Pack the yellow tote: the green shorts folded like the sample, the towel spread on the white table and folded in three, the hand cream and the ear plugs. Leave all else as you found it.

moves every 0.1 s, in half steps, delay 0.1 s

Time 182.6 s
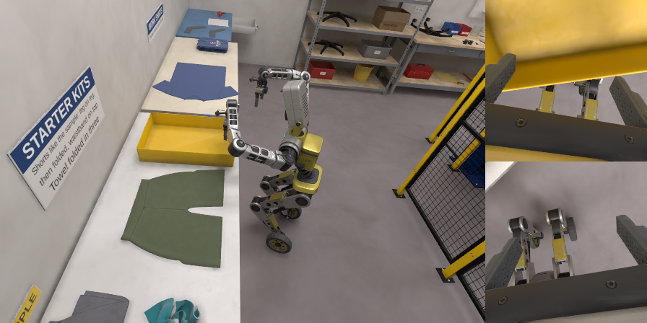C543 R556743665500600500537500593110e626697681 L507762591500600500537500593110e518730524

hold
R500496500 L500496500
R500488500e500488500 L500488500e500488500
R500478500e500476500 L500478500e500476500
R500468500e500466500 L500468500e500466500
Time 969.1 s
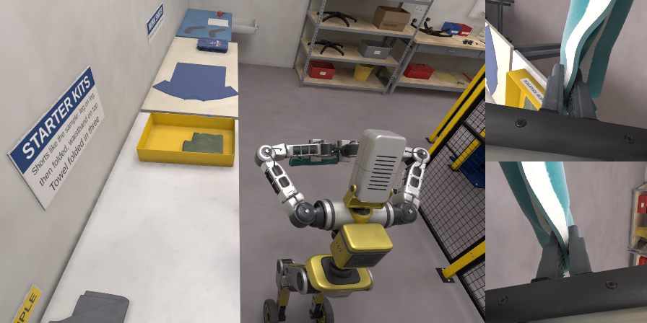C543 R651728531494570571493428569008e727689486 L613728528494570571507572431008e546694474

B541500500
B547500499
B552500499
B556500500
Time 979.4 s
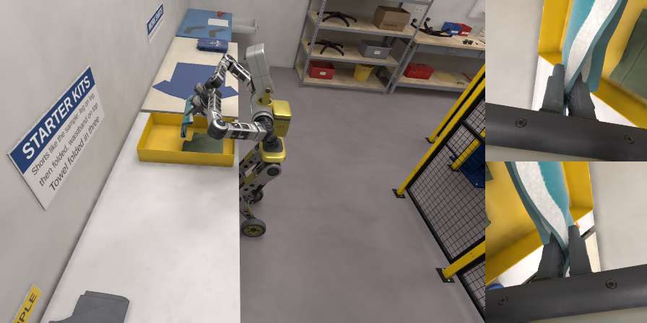C543 R443728624428570500430428499008e495689695 L443728585428570499570572501007e491695514

R479504499501500503500 L479504499501500503500
R459508498501500505500 L459508498500500504500
R445512497501500505500 L445512497501500505500
R440514498500500507500 L440514498502500508500
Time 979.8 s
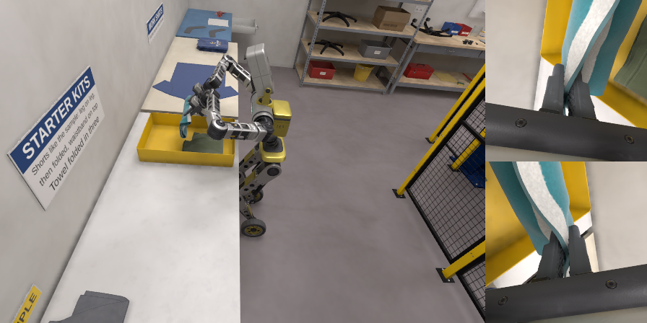C543 R437729623426568500432426499008e494691693 L437729585427568500568573501007e490697514

R436518498500498507500 L436518498502500508500
R433524499500498507500 L430522499499500509500
R430526499501500510500e484516481 L430528499499500509500
R430530499501500510500 L432530500501500510500
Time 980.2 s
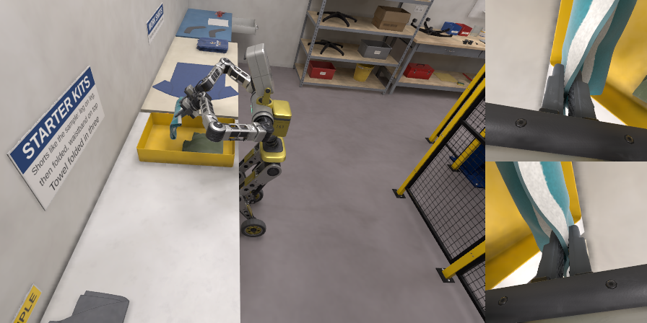C543 R423734623423564500436423499008e490695690 L423734584423564500564577501007e487702516

R433532499501500510500 L432532500501500510500e490522513
R434536500501500510500 L433536501501500510500e489520519
R439540500499498509500 L438538502502500508500
R443544501500498507500 L443542501500500507500
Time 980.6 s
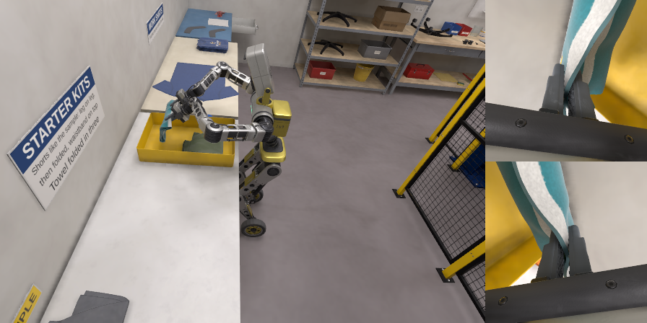C543 R409741622419559501441419499008e486701685 L409741584419559500559581501007e485707520

R448544501500500507500 L450544502500500507500
R455542501500500507500 L455544501500500507500
R462540500500500507500 L461542502500500507500
R468536502 L468536502
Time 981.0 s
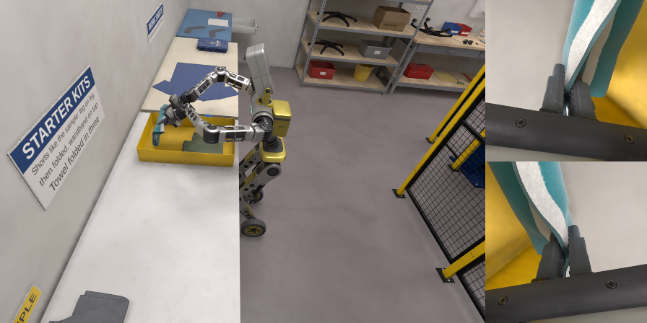C543 R398751622417556500444417499008e483708681 L398751584417556499556583501007e483713525

R481522500500500504500 L483520501501500503500
L494506499501500503500
hold
hold
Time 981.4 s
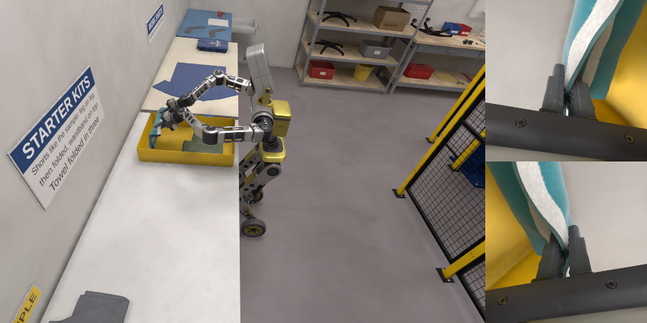C543 R395755622416554500446416499008e483711680 L395755584416554500554584501007e482715526

hold
hold
L502498501
R501498503 L503496499
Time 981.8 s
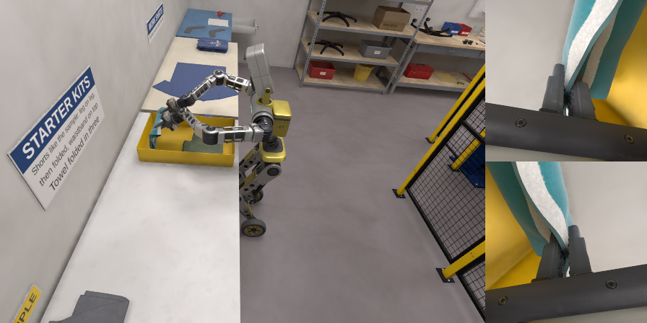C543 R395755622416554500446416499008e483711680 L395755584416554500554584501007e482715526

hold
R500498500
hold
hold
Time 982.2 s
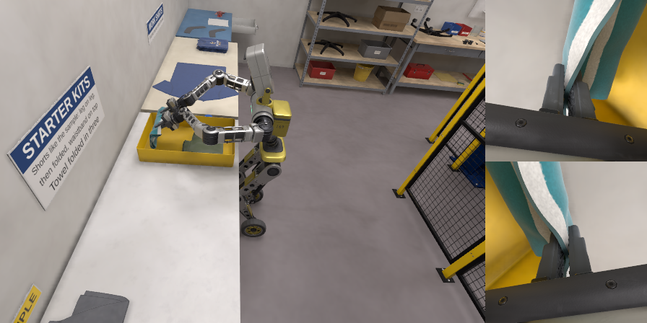C543 R395755623416554500446416499008e483710680 L395754584416554500554584501007e482715525

hold
L500500500499502502500
hold
L500500500
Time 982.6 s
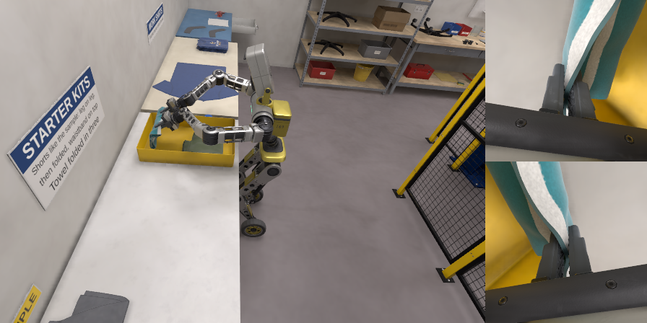C543 R395754623416554500446416499008e483710680 L395754584416554500554584500007e482715525

hold
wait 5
R496510500 L495510501
R493520500 L492522502
R491528499 L490530501
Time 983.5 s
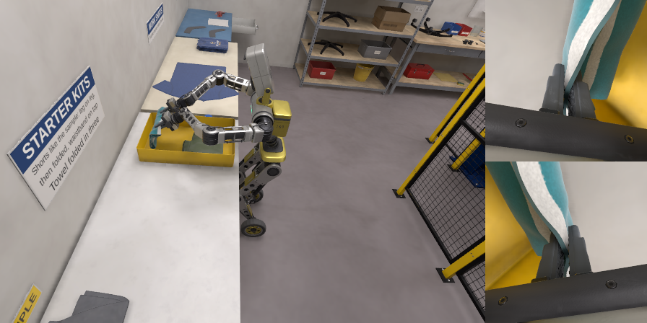C543 R394756623416554500446416499008e482712679 L394756584416554500554584500007e482716526

R494530499 L493530500
R497532498 L497530501
R500534500e497512493 L498534499
R504538500500500500500 L503536499
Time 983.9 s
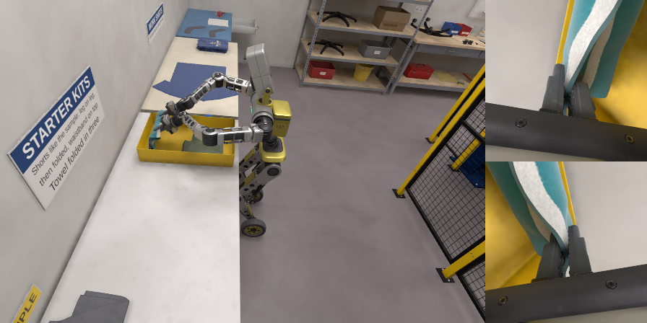C543 R393763622416554500446416499008e482715678 L393763584416554500554584500007e482720527

R510538499499500497500 L512540500501500498500
R519538500500500493500 L521538501500500493500
R526536500499500490500 L527536498499500490500e501502494
R535534500499500486500 L533532499499500486500
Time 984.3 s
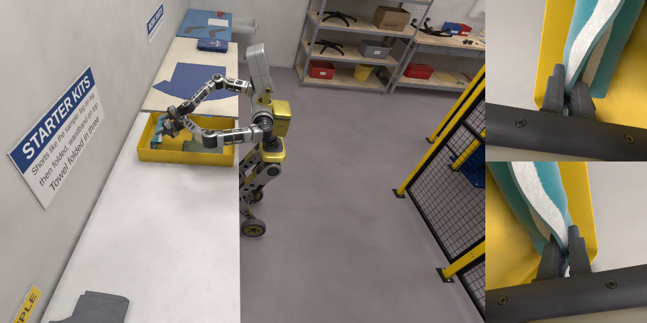C543 R396771622418557500443418500008e482718678 L396771584418557500557582500007e482723527

R538534500500500481500 L536532499500500481500
R538532500501500479500 L538534500501500479500
R536536499499500478500 L536538499499500478500
R533538499499500478500 L533536499499500478500
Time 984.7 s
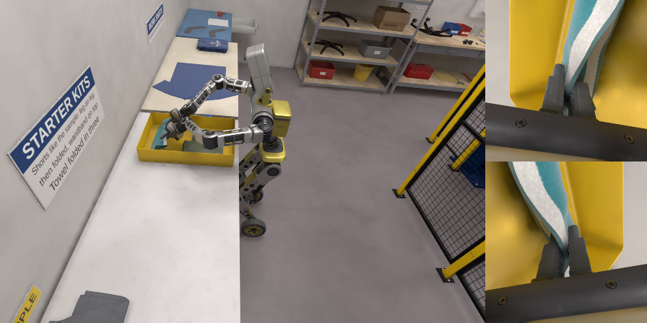C543 R404778622426568500432426500008e482719680 L404778584426567501567574500007e483724525

R531538500499500478500e500500500 L531536500499500478500
R526534500499500478500 L526534500499500478500
R524530499501500479500 L523532500499500478500
R522528499500500481500 L521528501500500481500
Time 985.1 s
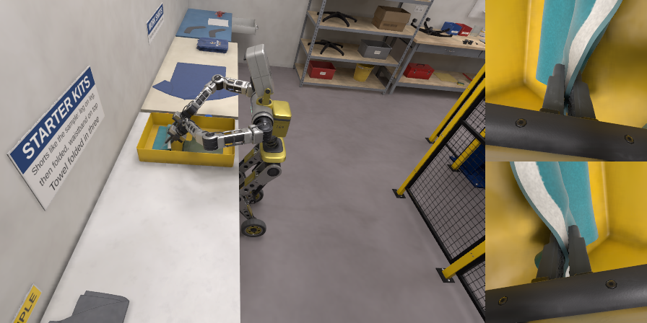C543 R410785622438578500422438500008e482720679 L410786584438578500578562500006e482725526

R519528500500500481500 L519528500502500482500
R514524499499500483500 L516524500500500484500
R513520498499498486500 L512520500499500486500
R507512500499498490500 L507512500499500490500
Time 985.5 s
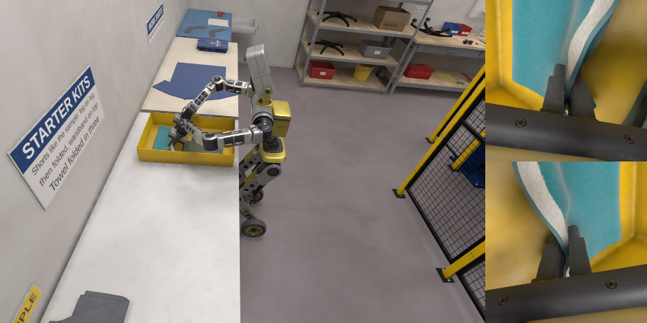C543 R414791622448585500415448500008e482722678 L414791584447585501585553500006e482727527

R503504499500500496500
hold
hold
hold
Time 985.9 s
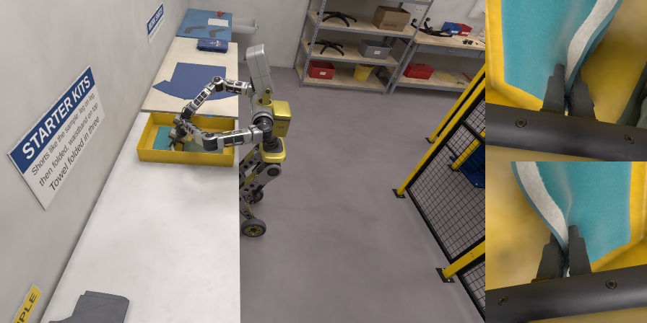C543 R414792622450587500413450499008e482722678 L414792584450587500587550500006e482727527

hold
R499502502 L500502500
L499504497
hold
R500502500
hold
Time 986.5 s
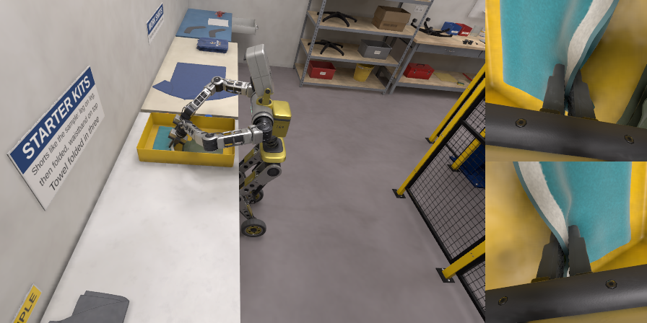C543 R414792622450587500413450499008e482722678 L414792584450587500587550500006e482727527

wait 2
R504502500 L503502502e499492502
R507506500500500500509 L508504502501498498511
R509506501 L511504502
R509506501501500498515 L510506499500500500514
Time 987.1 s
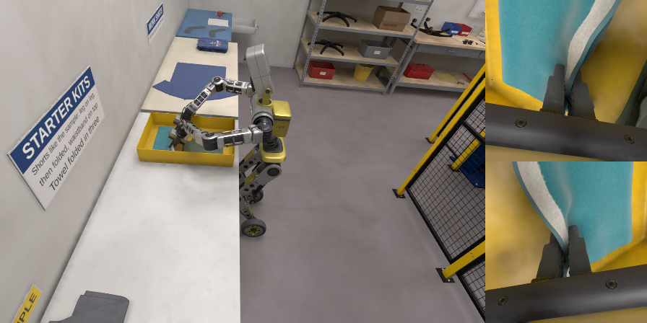C543 R415793622450587500413450499017e482722679 L415793584450587500587550501017e482727527

R512502500 L512502500
R517498499 L514498499
R519492500 L519492500
R519488500 L519486500
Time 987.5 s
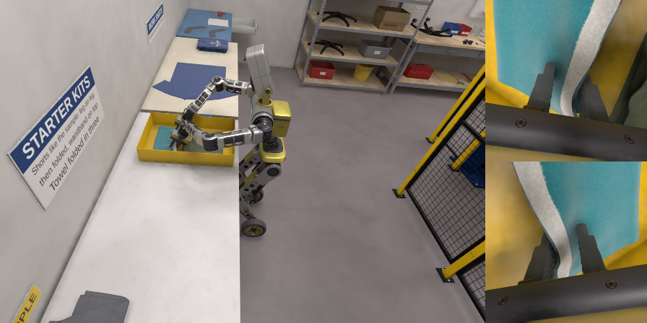C543 R418793622450587500413450499026e483722680 L418793584450587500587550501026e483726525

R519480500499500497500 L521480501499500497500
R522474499500500496505 L522474499499500495505
R522464499500500493500e502474508 L521466501501500491500
R518456502499502490500e503468507 L517456499500500488500e500484496
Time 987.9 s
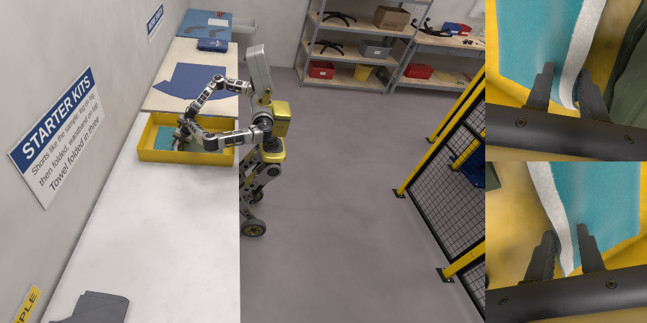C543 R423789622452588500412452499031e483718683 L423788584452588500588548500031e483723523

R514446504498500487500 L513446494499500486500e500468493
R511438509500500484504 L512438488500500484504e500464493
R507422516500500481500e500474500 L505422484499500483500e501458494
R502414520499500478505e505458503 L501416479498500480505
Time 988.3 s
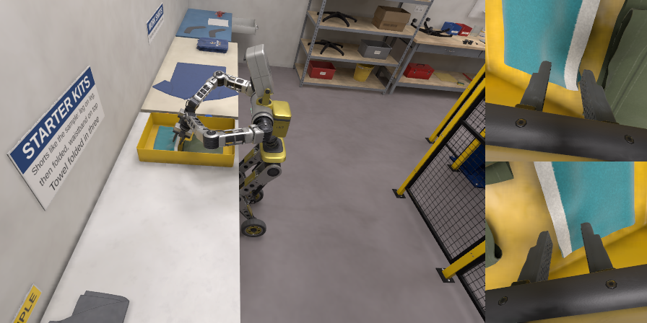C543 R425776624461592500408461500035e484711684 L425776583462592500592538501035e484716521

R501420524499500478500 L499418478499500478500
R498418522500500481500 L499420478500500481500
R501434517500500484500 L500434481500500484500
R500450512499500486500 L498450487499500486500
